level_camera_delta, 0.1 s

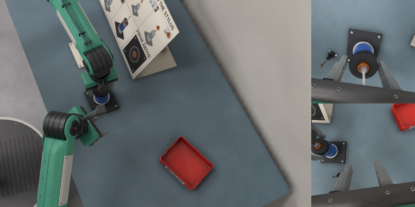R -59 1047 347, 41 86 30, 59 -1 -80, 46. L -67 1126 510, 0 100 1, 91 -1 41, 65. Camera 1232, 10 92 38, 99 -11 0

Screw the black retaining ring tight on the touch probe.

R500500500 L500500500500442499500
